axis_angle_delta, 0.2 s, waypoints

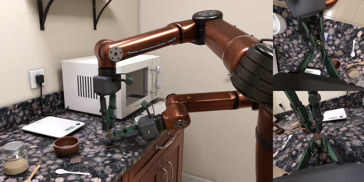R 487 497 29, 32 88 -34, 94 -34 0, 30. L 488 502 90, 1 0 -100, -67 74 0, 22. Camera -359 656 429, 93 -29 -24, -30 -96 0

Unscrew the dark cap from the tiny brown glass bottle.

right position: 0.0 0.0 -0.1; rotation: 0.19 0.90 -0.39 0.1; gripper: 2.1
left position: 0.0 0.0 0.4; rotation: 0.00 0.01 1.00 11.5; gripper: 1.3
